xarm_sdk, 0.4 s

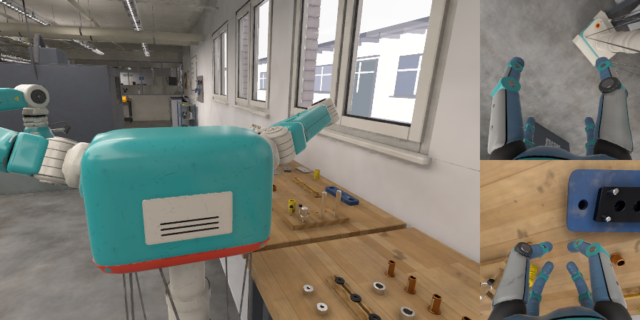R 429 -393 102, -1 0 -100, 47 -88 0, 35, tips 0 -24 123, 24 0 123, 0 24 124, -24 0 124. L 290 401 278, 0 0 -100, 0 -100 0, 126, tips 0 73 123, 73 0 123, 0 -73 123, -73 0 123. Base. Camera -683 59 529, 92 -28 -26, -29 -96 1
right.set_servo_cartesian([429.3, -392.6, 102.4, -180.0, 0.5, 28.3])
right.set_gripper_position(238)
right.move_thumb(0.0, -24.5, 123.4)
right.move_index(24.2, 0.0, 123.4)
right.move_middle(0.0, 24.2, 123.7)
right.move_ring(-23.8, 0.0, 123.6)
left.set_servo_cartesian([290.1, 401.2, 277.8, 180.0, 0.2, 0.0])
left.set_gripper_position(850)
left.move_thumb(0.0, 72.7, 123.1)
left.move_index(72.8, 0.0, 123.1)
left.move_middle(0.0, -72.8, 123.1)
left.move_ring(-72.8, 0.0, 123.1)
base.move(0.0, 0.0, 0.0)

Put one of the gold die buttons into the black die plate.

right.set_servo_cartesian([361.0, -407.0, 72.2, -179.8, 0.7, 28.3])
right.set_gripper_position(216)
right.move_thumb(0.0, -22.7, 123.3)
right.move_index(22.9, 0.0, 123.3)
right.move_middle(0.0, 22.7, 123.6)
right.move_ring(-22.5, 0.0, 123.4)
left.set_servo_cartesian([290.1, 401.4, 277.8, 180.0, 0.1, 0.0])
base.move(-0.1, 0.0, 0.0)
